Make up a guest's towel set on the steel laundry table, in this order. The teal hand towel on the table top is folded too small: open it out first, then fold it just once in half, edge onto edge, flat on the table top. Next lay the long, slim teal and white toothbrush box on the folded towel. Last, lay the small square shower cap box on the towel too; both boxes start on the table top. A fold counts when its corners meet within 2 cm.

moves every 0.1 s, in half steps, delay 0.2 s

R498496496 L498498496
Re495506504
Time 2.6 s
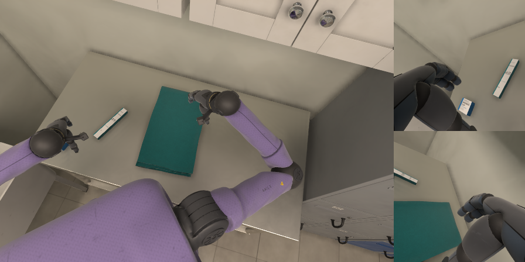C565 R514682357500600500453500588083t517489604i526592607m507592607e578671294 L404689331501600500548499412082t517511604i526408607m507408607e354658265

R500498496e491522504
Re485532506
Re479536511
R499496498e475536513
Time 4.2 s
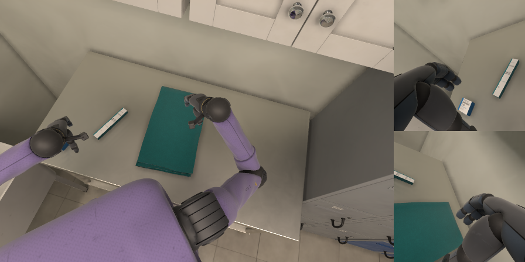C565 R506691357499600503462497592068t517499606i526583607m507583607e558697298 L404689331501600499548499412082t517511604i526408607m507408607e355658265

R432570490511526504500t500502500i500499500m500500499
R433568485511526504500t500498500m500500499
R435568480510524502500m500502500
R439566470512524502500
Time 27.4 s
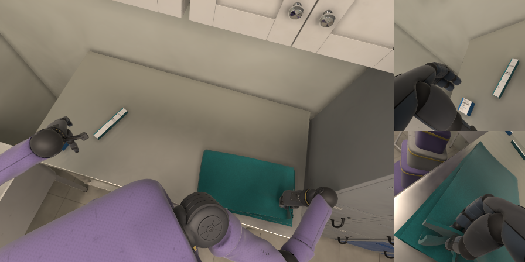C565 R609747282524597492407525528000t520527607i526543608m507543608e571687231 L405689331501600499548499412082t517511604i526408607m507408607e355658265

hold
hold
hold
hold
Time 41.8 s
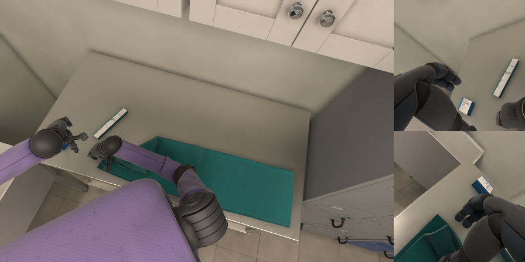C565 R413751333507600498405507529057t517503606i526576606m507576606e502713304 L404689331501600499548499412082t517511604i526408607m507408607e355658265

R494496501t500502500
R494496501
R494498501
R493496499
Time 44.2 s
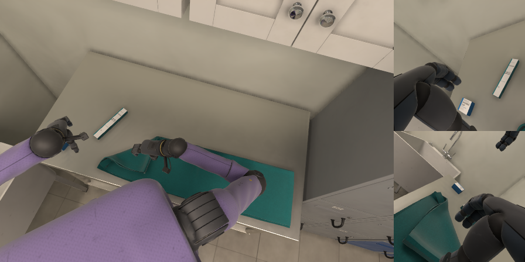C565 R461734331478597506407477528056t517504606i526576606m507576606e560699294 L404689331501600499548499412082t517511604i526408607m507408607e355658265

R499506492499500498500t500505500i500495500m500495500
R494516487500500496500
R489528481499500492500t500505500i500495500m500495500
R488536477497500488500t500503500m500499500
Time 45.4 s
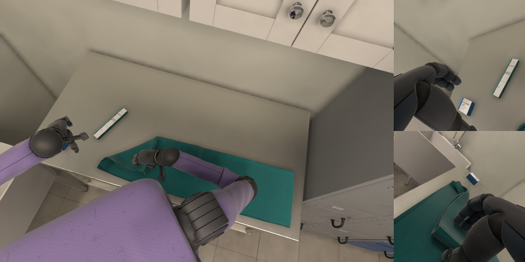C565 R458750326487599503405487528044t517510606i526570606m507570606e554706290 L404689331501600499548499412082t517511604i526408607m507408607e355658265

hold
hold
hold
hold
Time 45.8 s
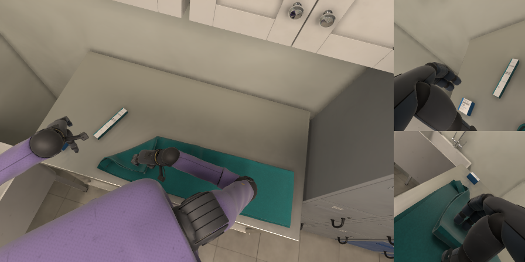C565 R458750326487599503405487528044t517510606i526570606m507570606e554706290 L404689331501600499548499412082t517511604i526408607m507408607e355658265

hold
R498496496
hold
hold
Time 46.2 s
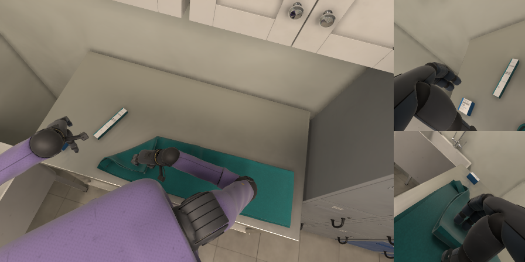C565 R458750326487599503405487528044t517510606i526570606m507570606e554706290 L404689331501600499548499412082t517511604i526408607m507408607e355658265

hold
R497496499t500506500i500495500m500495500
R496496500
R493496499i500495500m500495500
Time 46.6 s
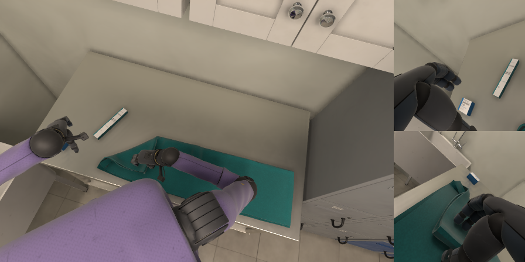C565 R458750326487599503405487528042t517511606i526569606m507569606e553706290 L404689331501600499548499412082t517511604i526408607m507408607e355658265

R493496499t500504500i500495500m500495500
R495498498t500504500i500495500m500495500
R495498498i500496500m500496500
R493496499t500504500i500496500m500496500
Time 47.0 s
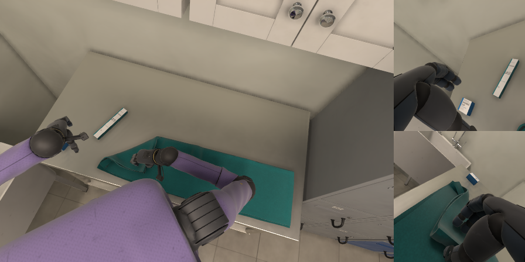C565 R456750326487599503405487528029t517517606i526562606m507562606e552707290 L404689331501600499548499412082t517511604i526408607m507408607e355658265

R494496501t500504500i500496500m500496500
R494496501t500504500i500496500m500496500
R493496499t500504500i500496500m500496500
R495496498t500504500i500496500m500496500
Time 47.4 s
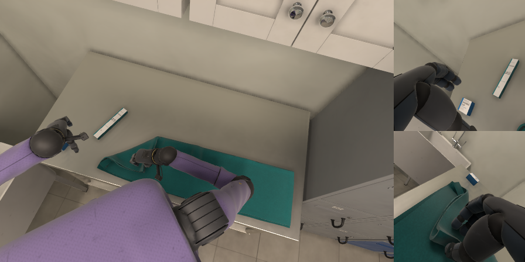C565 R455749327487599503405487528020t517521606i526558606m507558606e551708291 L404689331501600499548499412082t517511604i526408607m507408607e355658265

R495496498t500504500i500496500m500496500
R493496499t500505500i500496500m500496500
R494498501t500505500i500496500m500496500
R494498501t500505500i500496500m500496500
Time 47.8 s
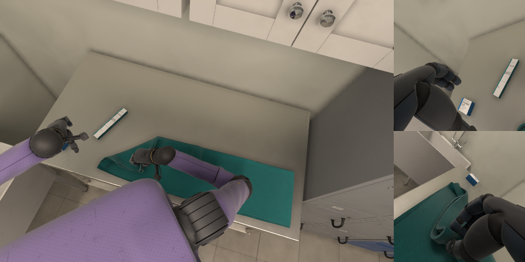C565 R454749327487599503405487528011t517526606i526553606m507553606e550708291 L404689331501600499548499412082t517511604i526408607m507408607e355658265

R496496500t500505500i500496500m500496500
R497496499t500505500i500496500m500496500
R497496499t500506499i500495500m500495500
R493488499t500508500i500495500m500495500
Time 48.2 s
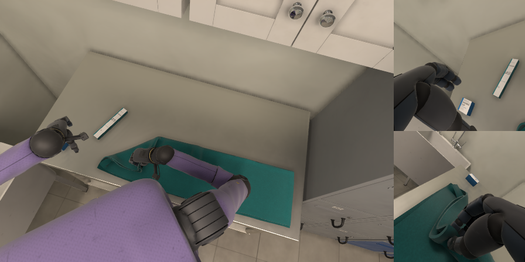C565 R453749327487599503405487528004t517529606i526549607m507549607e549709292 L404689331501600499548499412082t517511604i526408607m507408607e355658265

R489478500t500503499i500494499m500494499
R487472501i500498499m500493499
R487472501t500512497i500493497m500495498
R493482499t502525491i500486493m500492496
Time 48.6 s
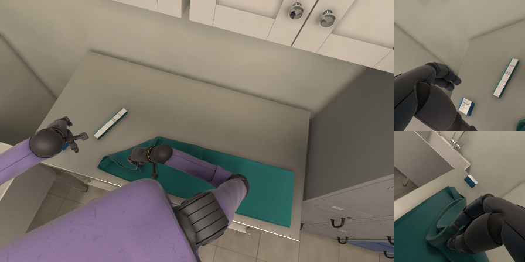C565 R451745328487599503405487528003t517528607i526547608m507547608e547709293 L404689331501600499548499412082t517511604i526408607m507408607e355658265

Rt504536483i500480487m500488493
Rt504537480i500477485m500486492
Rt504537481
hold
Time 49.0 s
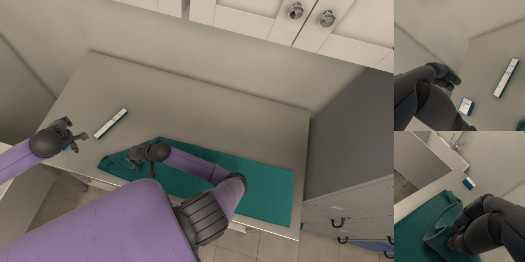C565 R450743328487599503405487528000t517531607i526546607m507546607e546709294 L404689331501600499548499412082t517511604i526408607m507408607e355658265

hold
hold
hold
hold
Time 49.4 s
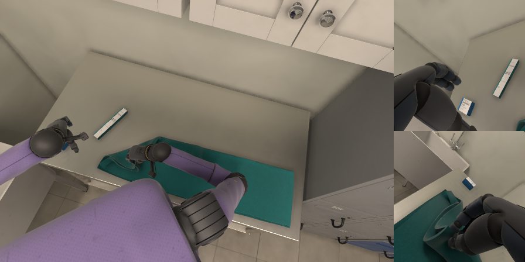C565 R450743328487599503405487528000t517531607i526546607m507546607e546709294 L404689331501600499548499412082t517511604i526408607m507408607e355658265

R499498498500502500500
R496494502500506500500
R494490507499512498500
R492486517498520496500
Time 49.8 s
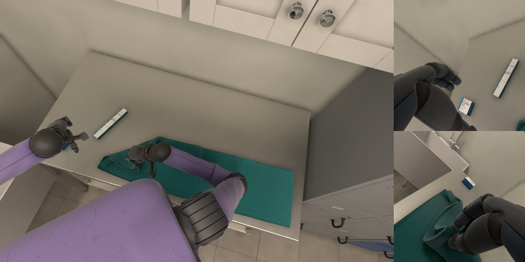C565 R450743328487599503406487531000t517531607i526546607m507546607e546709294 L404689331501600499548499412082t517511604i526408607m507408607e355658265

R488484523498528494500
R485480526496534495500
R484478529496536495500
R485480530498536494500
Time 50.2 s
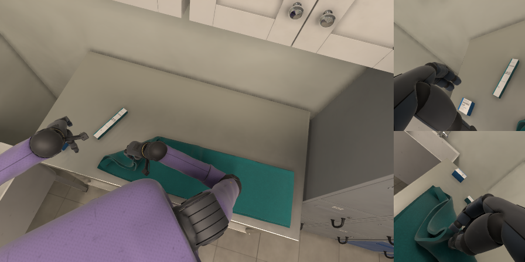C565 R447740333491600503413491549000t516531607i526546607m507546607e539713293 L404689331501600499548499412082t517511604i526408607m507408607e355658265

R485480530498536494500
R485480530495536493500
R485480530495536493500
R483484531498536494500i500478486
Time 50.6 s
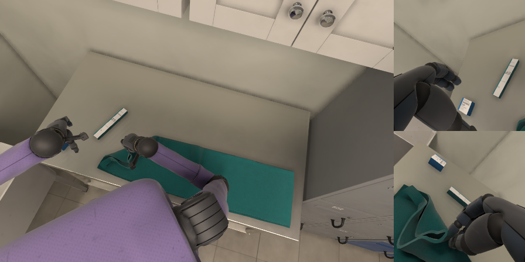C565 R444736341496600501430496571000t515532607i526546607m507546607e527716294 L404689331501600499548499412082t517511604i526408607m507408607e355658265

R480490530498536496500
R479500531501536497500m500487493
R477510534502536499500
R474514535503536501500
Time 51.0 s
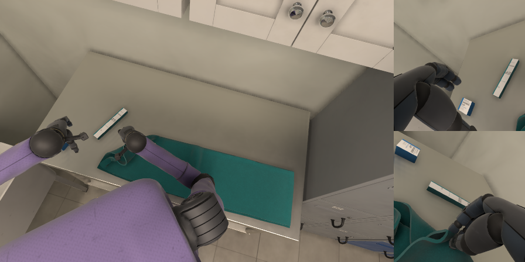C565 R440735348500600500452499588000t515532607i526546607m507546607e515718295 L404689331501600499548499412082t517511604i526408607m507408607e355658265

R474516535503536501500e456490519
R474518535503536501500e468478538
R475520537503536501500e467474540
R476522536503534501500e461478532
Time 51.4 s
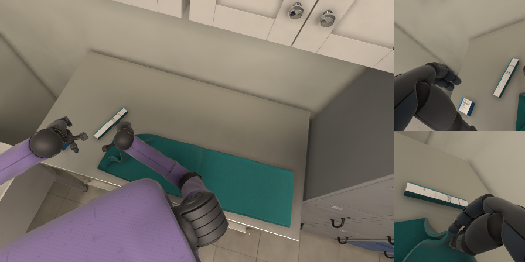C565 R434739356499600502478498598000t514532606i526546607m507546607e506716299 L404689331501600500548499412082t517511604i526408607m507408607e355658265

R479524533503532501500e453484518
R481528528502528499500e453488507
R483530522500524500500e455488502
R489524516501518502500e468490501
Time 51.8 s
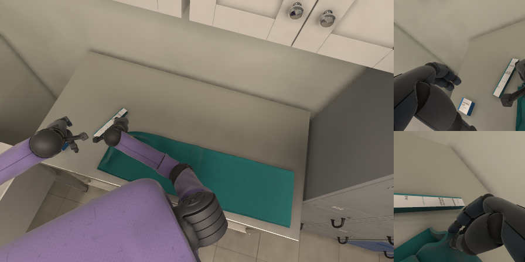C565 R430745364500600504502496600000t514532606i526546607m507546607e496712304 L404689331501600500548499412082t517511604i526408607m507408607e355658265

R495514509501512502500
R499506503
R500500500
hold
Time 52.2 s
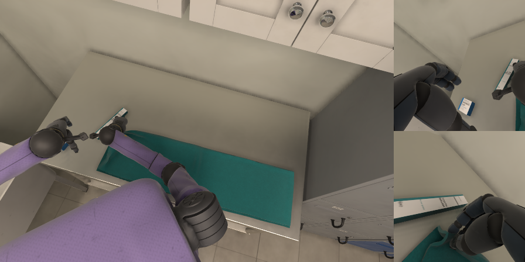C565 R428750367500600503512497599000t514532606i526546607m507546607e492711304 L404689331501600500548499412082t517511604i526408607m507408607e355658265

hold
hold
hold
hold
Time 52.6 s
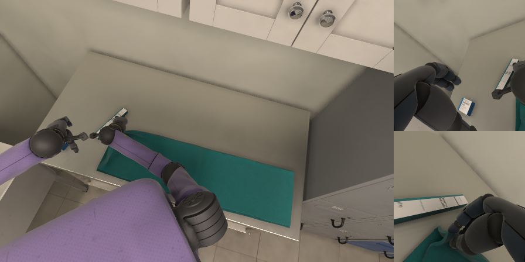C565 R428750367500600503512497599000t514532606i526546607m507546607e492711304 L404689331501600500548499412082t517511604i526408607m507408607e355658265

hold
hold
hold
hold
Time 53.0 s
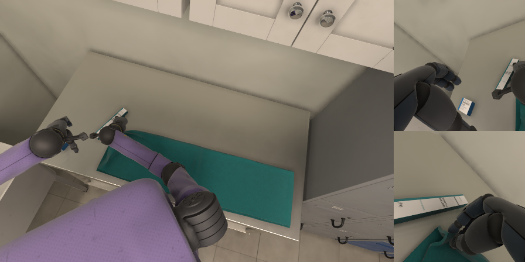C565 R428750367500600503512497599000t515532606i526546607m507546607e492711303 L404689331501600499548499412082t517511604i526408607m507408607e355658265

hold
hold
hold
hold
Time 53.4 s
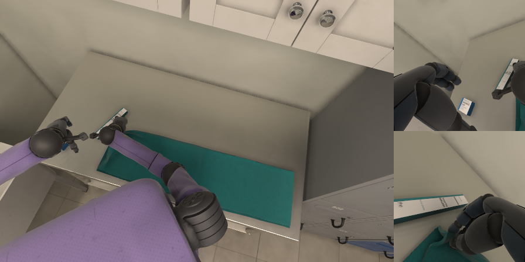C565 R428750367500600503512497599000t515533606i526546607m507546607e492711303 L404689331501600500548499412082t517511604i526408607m507408607e355658265

hold
hold
hold
hold
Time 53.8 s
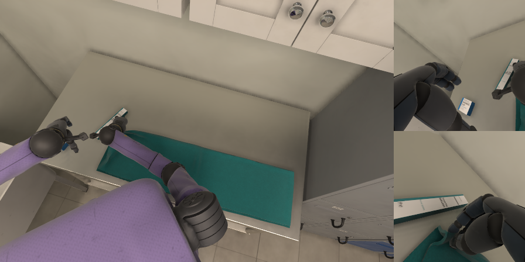C565 R428750367500600503512497599000t515533606i526546607m507546607e492711303 L404689331501600500548499412082t517511604i526408607m507408607e355658265

hold
hold
hold
hold
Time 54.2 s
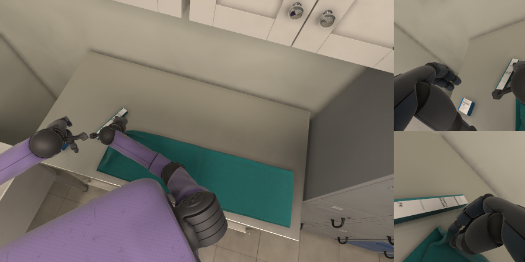C565 R428750367500600503512497599000t515533606i526546607m507546607e492711303 L404689331501600500548499412082t517511604i526408607m507408607e355658265

hold
hold
hold
hold
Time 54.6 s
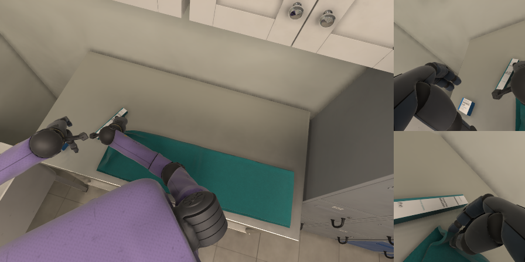C565 R428750367500600503512497599000t515533606i526546608m507546608e492711303 L404689331501600500548499412082t517511604i526408607m507408607e355658265

hold
hold
hold
hold
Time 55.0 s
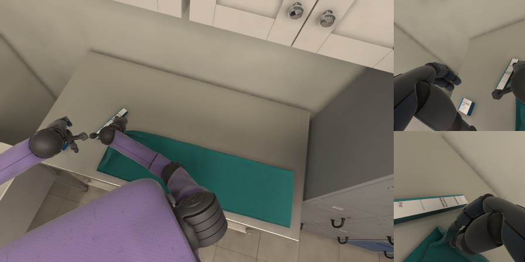C565 R428750367500600503512497599000t515533606i526546608m507546608e492711303 L404689331501600500548499412082t517511604i526408607m507408607e355658265

hold
hold
hold
hold
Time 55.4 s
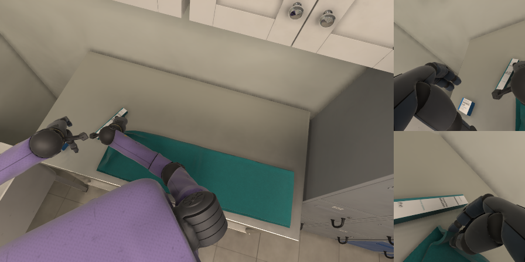C565 R428750367500600503512497599000t515533606i526546608m507546608e492711303 L404689331501600500548499412082t517511604i526408607m507408607e355658265

hold
hold
hold
hold
